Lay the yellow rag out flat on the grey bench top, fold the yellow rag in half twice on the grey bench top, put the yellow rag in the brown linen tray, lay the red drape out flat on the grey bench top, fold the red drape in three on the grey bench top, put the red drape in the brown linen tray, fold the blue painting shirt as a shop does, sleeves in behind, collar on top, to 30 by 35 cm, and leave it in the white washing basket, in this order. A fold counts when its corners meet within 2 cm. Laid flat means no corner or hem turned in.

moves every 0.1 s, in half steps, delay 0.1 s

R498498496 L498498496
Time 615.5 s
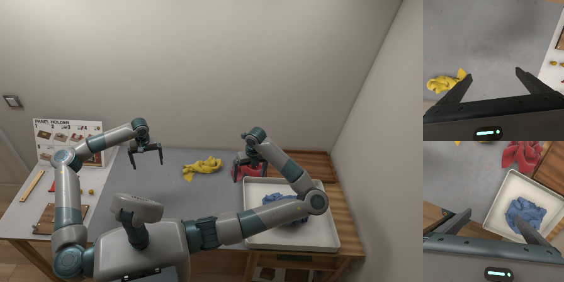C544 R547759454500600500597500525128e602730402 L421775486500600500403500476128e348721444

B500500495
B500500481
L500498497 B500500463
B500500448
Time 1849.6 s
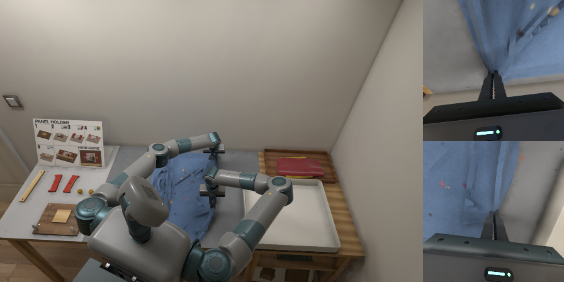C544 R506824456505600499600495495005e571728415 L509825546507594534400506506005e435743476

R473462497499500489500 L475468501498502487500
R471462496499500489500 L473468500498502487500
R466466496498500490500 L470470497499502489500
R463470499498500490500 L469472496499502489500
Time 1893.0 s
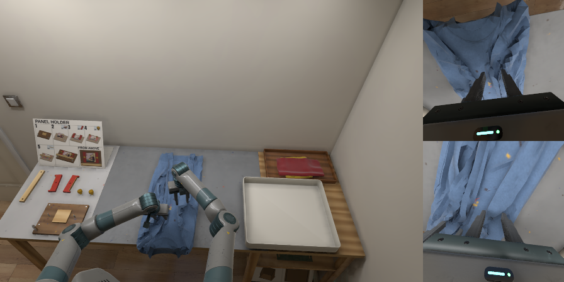C544 R464820459497600500597503525046e516756389 L438820436505596528400503506046e359775385

R498500496500504500500 L497500492500504500500
R497502494501506499500 L495502487500508500500
R494504495501506499500 L495504485500510500500
R494506495500506497500 L495504482499512501500
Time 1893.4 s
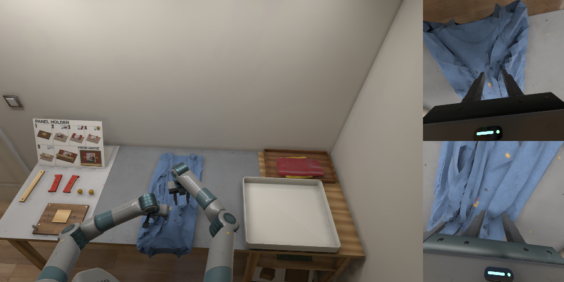C544 R464820458497600501597503523052e516757389 L438820435506596528400503509050e358775384

R496506496500506497500 L495504482499510501500
R496506496500508497500 L495504482499510501500
R496506496 L495504485499510501500
R496506496500508500500 L495504485499510501500
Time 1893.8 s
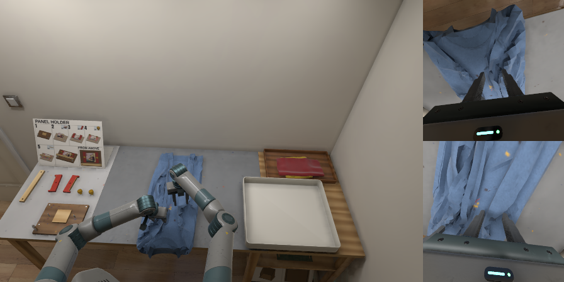C544 R463821458498600501598501519052e514757389 L437821432507596527401503515050e356776384

R496506496500506500500 L495504487500510500500
R497508494501506499500 L496506486500510500500
R497508494501506499500 L496506486497510500500
R497508494501506499500 L496508486497510500500
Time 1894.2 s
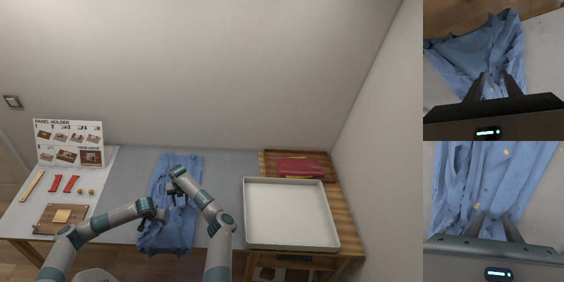C544 R462823458499600501599501516052e514758388 L436822430508596526402502520050e354776383

R497508494500506500500 L495508487499508501500
R498510496499506499500 L497510489499508501500
R498512496 L497510492499506501500
R497512497500504500500 L497512492499506501500
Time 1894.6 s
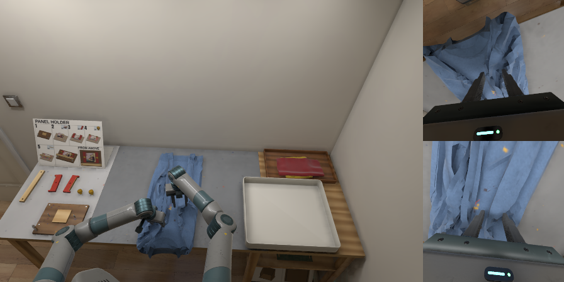C544 R462825457500600500599500513052e513759388 L436824429508597524403502525050e352776382

R497512497500504500500 L497512492499506501500
R498512496 L498512493499506501500
R500514497500504500500 L498512493
R500514497 L498512493497504500500e503510494
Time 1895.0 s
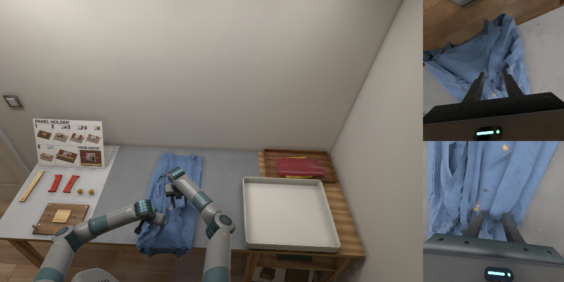C544 R461827457500600500599500511052e512760388 L435826428508597523404502528050e352777382

R500514497e487514496 L498512493
R500514497501502499500 L500512494497504500500
R498514496 L500514492
R500512497 L500514494499502501500
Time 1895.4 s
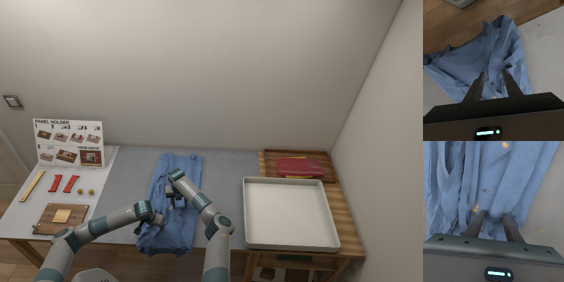C544 R461829457500600500600500509052e511762388 L435828427509597522405502530050e352778381

R500512497 L498514496499502501500
R500510497
hold
hold
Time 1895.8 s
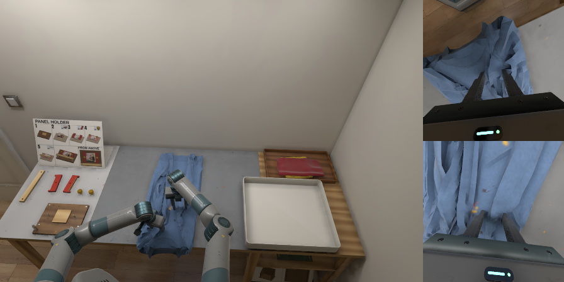C544 R461831457500600501600499509052e511763387 L435831427508597521405502531050e352779380

R501502496499502501500 L500500500
hold
R501498499500500500500 L501498499
R500498497
hold
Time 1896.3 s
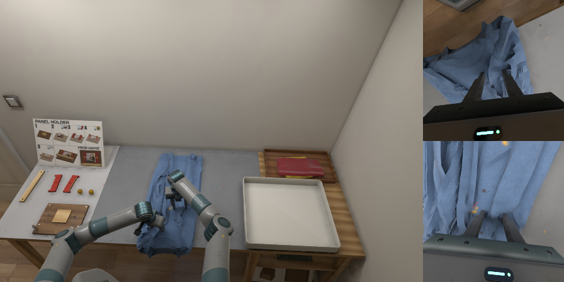C544 R461831457501600501600499508052e511763387 L435831427508597521405502531050e352779380

hold
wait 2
R501502496497502494500 L499500499499498510500
R501504496496502486500 L499502499499498518500
R501504496496500486500 L501502499499498518500
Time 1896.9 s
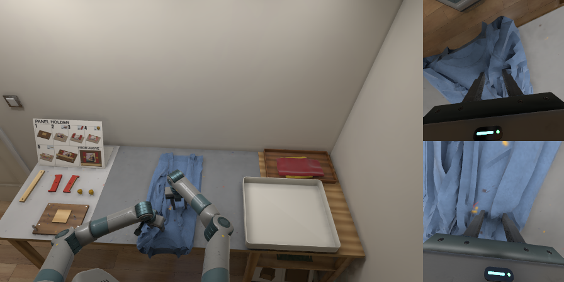C544 R461831457502600500600498508052e509762388 L435831427506598521405499531050e354778382

R501502496 L501500499501500511500
R501500496498500496500
hold
hold
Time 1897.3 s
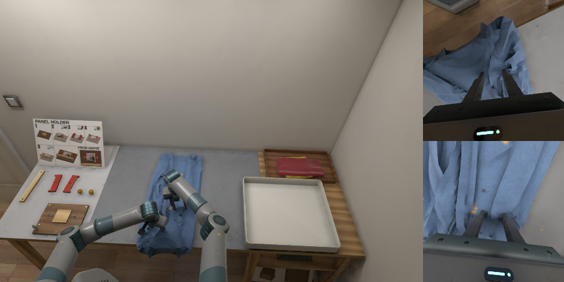C544 R461832457508600499599492508052e506761388 L435831427500598521405493530050e356777383

hold
R508500497500500500480 L496500499500500500490
R515500495 L492502500500500500490
R515500495 L492502500500500500492
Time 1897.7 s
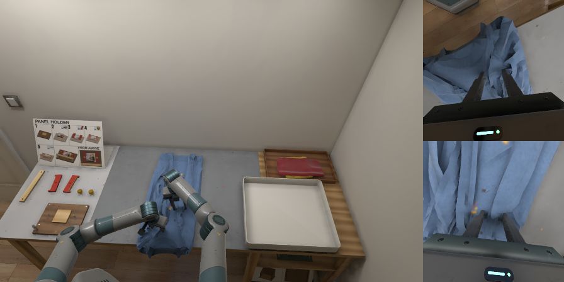C544 R461832457508600499599492508041e506761388 L435831427500598521405493530039e356777383

hold
hold
hold
hold
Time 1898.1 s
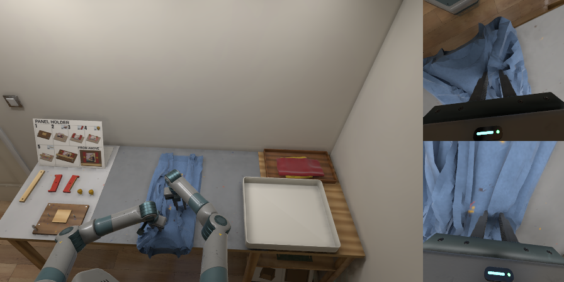C544 R463832457508600499599492508032e508761388 L434832427500598521405493530031e355777383

hold
R508502500500500500490 L494496500501500501490
R513504501500500497490 L490494502501500501490
R511504499500500497493 L490494502501500501490
hold
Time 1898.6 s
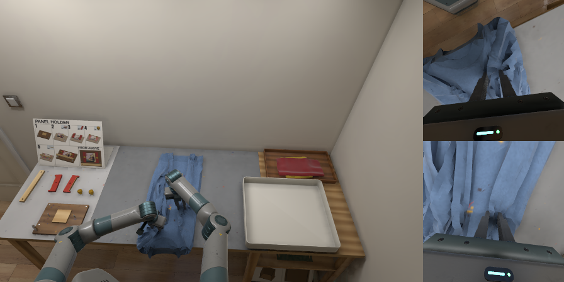C544 R464832457509600500599491508017e508761388 L432831427499598521405492530021e355777383

R506504497500500500500 L497498500500500500495
hold
hold
hold
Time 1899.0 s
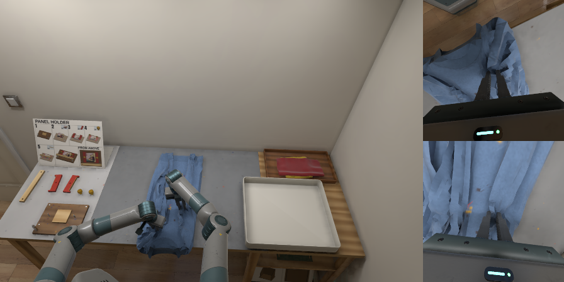C544 R464832457509600500599491508017e508761388 L432831428499598521405493530016e354777383

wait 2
R504502496500500500492 L500500500500500500492
R506502497499500501492 L499502501499500499492
R506502497499500501495 L497502503499500499495
R503504497497500500495
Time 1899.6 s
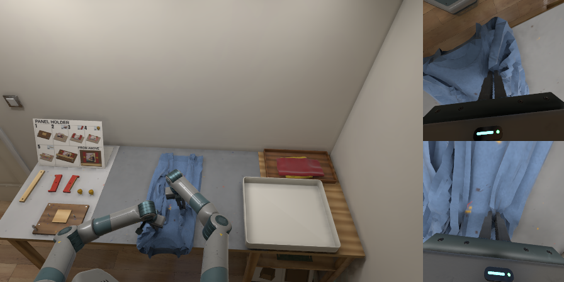C544 R465832457508600500599492508009e509761388 L432832428500598521405493530002e354777383

hold
hold
R504502496500500500500
hold
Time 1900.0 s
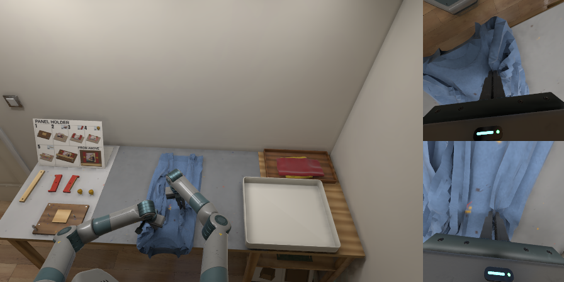C544 R465832457509600499599491508007e508761388 L432832428500598520405493530002e354777383

hold
hold
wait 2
R503498497 L500494497
R504492496500500503500 L500488497501500499500
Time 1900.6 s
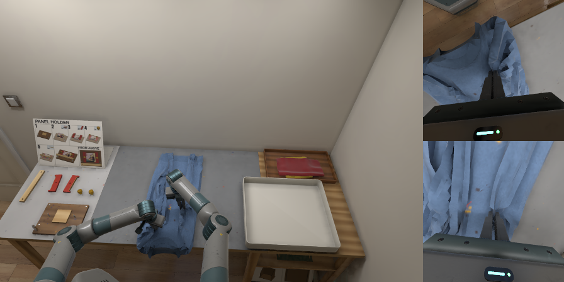C544 R465831457508600499599492508007e509761388 L432832428500598520405493530002e354777383

R507482495500500506500 L497478497501502496500
R510474495500500508500 L493470499500502494500
R513466495499500510500 L490464499500502494500
R515464495499500510500 L486464498500500492500
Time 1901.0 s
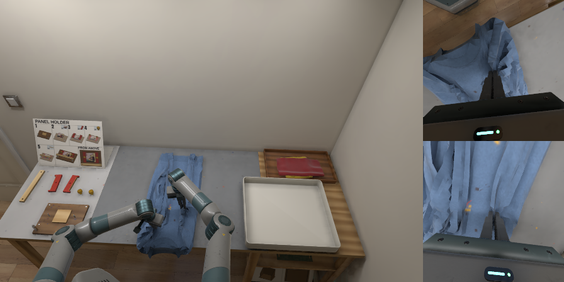C544 R466829457505600500600495508007e512761388 L431829428502598521405495531002e352776383

R518464495499500510500 L483464498500500492500
R524466495501500511500 L479466497500500492500
R528466496501500511500 L476466497500500492500e470494492
R528468496499500510500 L477470495500502492500
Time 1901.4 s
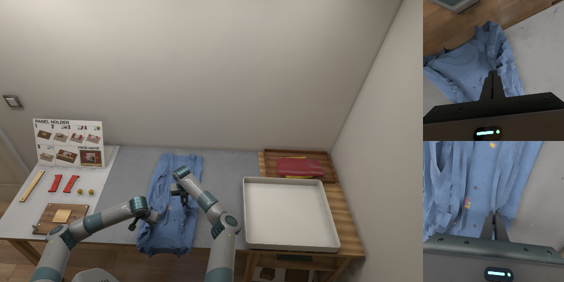C544 R469824457499600500600501508007e518759387 L428823428506598521405500531002e347774382

R524474495499500507500 L480478495
R515482495500500506500 L484484497
R510490495 L490492496500500497500
hold
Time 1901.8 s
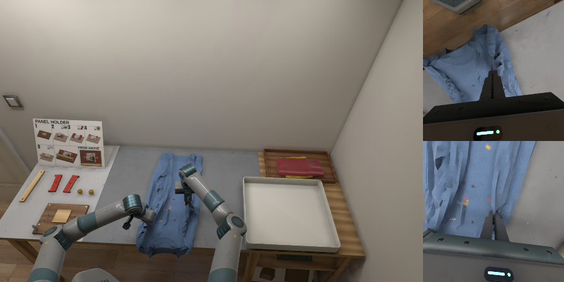C544 R472820456495600500600505508007e524759386 L425820428510597520405503532002e343773381

hold
hold
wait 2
R503490497 L494492497
R507484498500500503500 L487486496499498499500
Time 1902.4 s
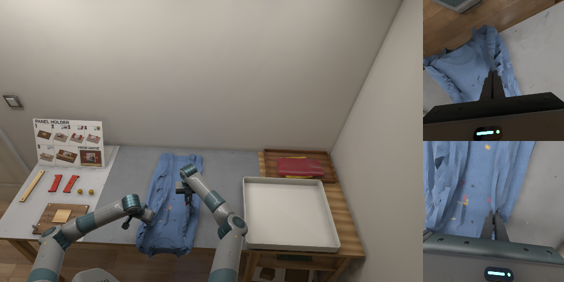C544 R473820456495600500600505508007e525759386 L424819428510597520405503532002e341773380

R513474498 L476478494498498496500
R520468496500502506500e517496496 L467474492500498494500
R524464495500504506500 L458472489498498493500
R528464493500504508500 L454472488500496492500
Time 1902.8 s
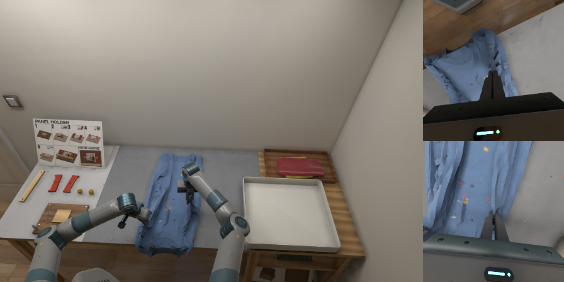C544 R475815456492600500599508507007e528758386 L420816427513597520405506531002e336771379

R532466494500504508500 L451474488498496493500
R535470497500502508500 L450476490498496493500
R535480500500502508500 L450482490497496492500
R537488498500504508500 L450486490498496490500
